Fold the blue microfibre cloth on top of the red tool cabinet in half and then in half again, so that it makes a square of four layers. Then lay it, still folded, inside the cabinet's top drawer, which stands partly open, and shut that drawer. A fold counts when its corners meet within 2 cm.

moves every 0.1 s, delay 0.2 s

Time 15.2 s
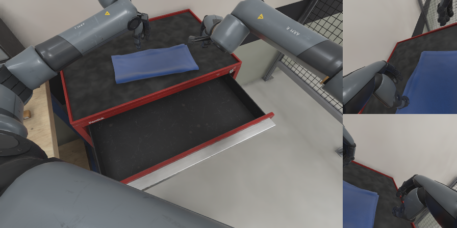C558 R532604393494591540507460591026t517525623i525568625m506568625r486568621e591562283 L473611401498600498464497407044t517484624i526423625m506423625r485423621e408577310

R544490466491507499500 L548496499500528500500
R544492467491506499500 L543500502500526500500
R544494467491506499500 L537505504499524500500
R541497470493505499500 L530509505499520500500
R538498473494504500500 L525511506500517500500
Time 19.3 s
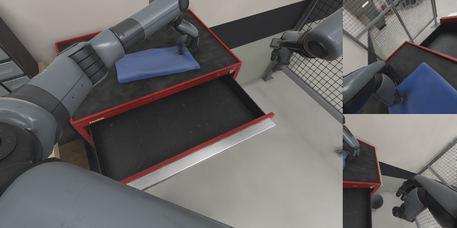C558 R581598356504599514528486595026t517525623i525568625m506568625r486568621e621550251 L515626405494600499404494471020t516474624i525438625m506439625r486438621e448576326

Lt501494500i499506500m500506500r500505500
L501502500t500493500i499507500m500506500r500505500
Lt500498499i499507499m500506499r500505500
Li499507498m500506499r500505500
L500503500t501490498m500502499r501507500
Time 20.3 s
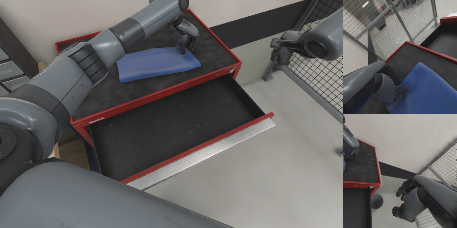C558 R581598356504599514528486595026t517525623i525568625m506568625r486568621e621550251 L516625405495600499404495471002t516468624i524450625m506449624r487453621e448576326

hold
hold
L499495500
L498489499
L497485499t502482494
L496482499
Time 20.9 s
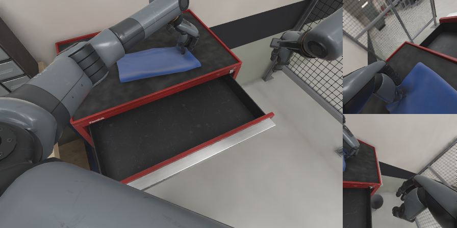C558 R581598356504599513528486595026t517525623i525568625m506568625r486568621e621550251 L515625405494600499404494472002t516467624i524450625m506449624r487453621e448576326

L497482499
L498484499
L498490500
hold
hold
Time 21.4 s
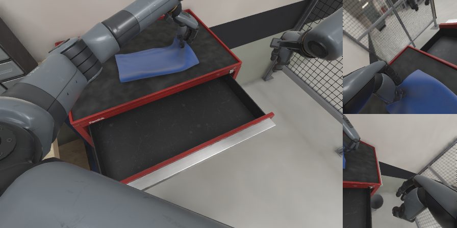C558 R581598356504599513528486595026t517525623i525568625m506568625r486568621e621550251 L514616404495600499404495472001t516467624i524449625m506449624r487453621e445574326

hold
hold
L495488498
L488477496
L481472494
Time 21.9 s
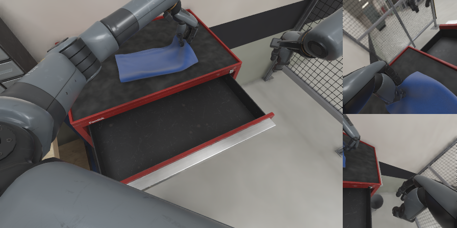C558 R581598356504599513528486595026t517525623i525568625m506568625r486568621e621550251 L513615404495600499404494472001t516467624i524449625m506449624r487453621e444573326

L477474493
L478479494
L481484495
L490492497
hold
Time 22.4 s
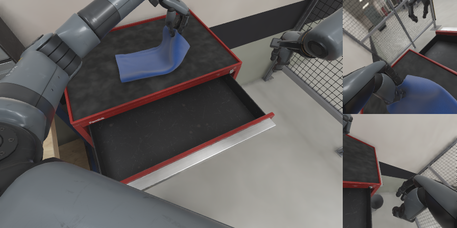C558 R581598356504599513528486595026t517525623i525568625m506568625r486568621e621550251 L503602401495600499404495472001t516467624i524449625m506449624r487453621e434571325

L500500500
hold
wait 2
L500500500
hold
hold
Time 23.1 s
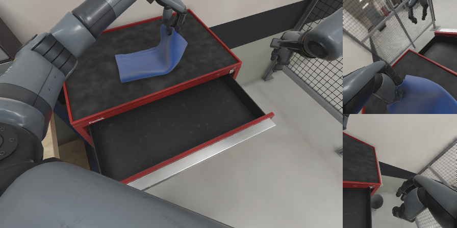C558 R581598356504599513528486595026t517525623i525568625m506568625r486568621e621550251 L501600401495600499404495472001t516467624i524449625m506449624r487453621e432570325

L492500498
L479499496500500499500
L467498494
L462498493500500498500
L460501492e468499485
L461506491500500499500
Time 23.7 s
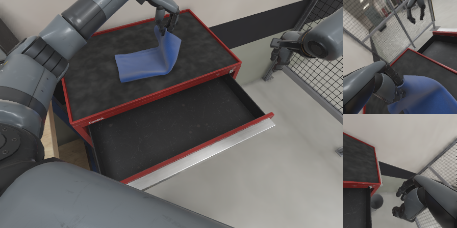C558 R581598356504599513528486595026t517525623i525568625m506568625r486568621e621550251 L493600399495600499404495472001t516467624i524449625m506449624r487453621e425571322

L463512491
L466519491499500499500
L469523492
L472525492500500499500
L476524493500500499500
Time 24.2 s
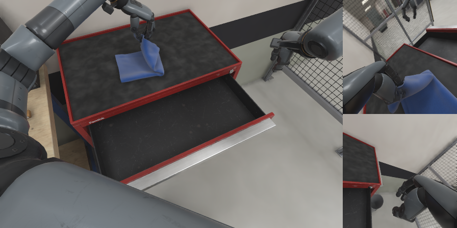C558 R581598356504599513528486595026t517525623i525568625m506568625r486568621e621550251 L473605395498600500404498472001t516467624i524449625m506449624r487453621e410573313

L481523494
L486519496500500499500
L490515497
L494509498
L497504499
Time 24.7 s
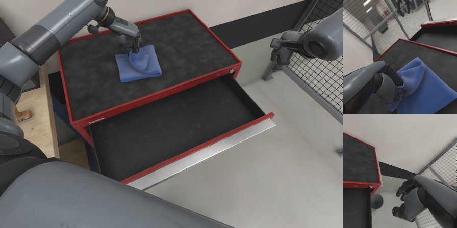C558 R581598356504599513528486595026t517525623i525568625m506568625r486568621e621550251 L461618391500600500404500472001t516467624i524449625m506449624r487453621e403576306

hold
hold
hold
Lt502487496i500505498m500500499r500496501
Lt501501499i501490501m500487501r498482502
Lt501516500i502474501m500479501r498474501
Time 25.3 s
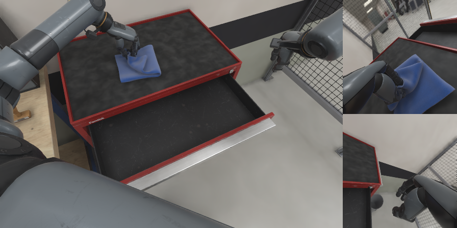C558 R581598356504599513528486595026t517525623i525568625m506568625r486568621e621550251 L460620391500600500404500472001t516467624i524449625m506449624r487453621e402577305

Lt501522500i503471500m500477500r498475500
Lt500521500i502477498r499486499
Lt500510500i501489498m500489499r499491499
Lt500503500i500498499m500494500r499494499
hold
